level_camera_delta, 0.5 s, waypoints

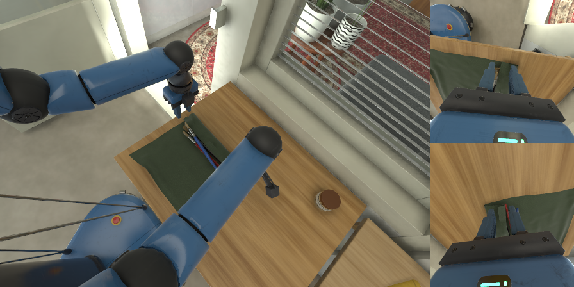R 136 617 195, -1 100 0, -76 0 -65, 31. L -52 615 416, 0 100 0, 76 0 65, 32. Base. Camera 679, 9 90 43, 100 -9 0

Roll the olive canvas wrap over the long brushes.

R503529500500500500507 L506537506500500500503
